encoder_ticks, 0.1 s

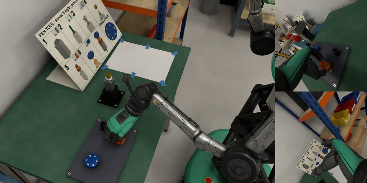R joints 31 -13 -18 130 -11 -93 93, 507 -31 448, 61 74 -29, 70 -67 -24, 96, tips 15 -12 123, 21 106 124, 4 106 125, -13 107 122, -28 104 102. L joints 2 32 3 103 -2 -91 70, 428 458 55, 1 -1 -100, -35 -94 0, 35, tips 15 -23 124, 23 -73 125, 6 -73 125, -10 -40 65, -22 -39 59. Torso joints 346. Base. Camera 108 764 841, 38 -50 -78, -79 -61 0
2400,1898,1842,3523,1928,987,3101,96,15,-12,123,21,106,124,4,106,125,-13,107,122,-28,104,102,2073,2414,2078,3222,2024,1015,2850,35,15,-23,124,23,-73,125,6,-73,125,-10,-40,65,-22,-39,59,346,0,0,2048

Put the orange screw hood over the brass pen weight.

2400,1898,1842,3524,1928,987,3101,96,15,-12,123,21,106,124,4,106,125,-13,107,122,-28,104,102,2071,2412,2076,3218,2020,1021,2852,33,15,-22,124,23,-72,125,6,-72,125,-10,-40,66,-21,-39,59,346,0,0,2048
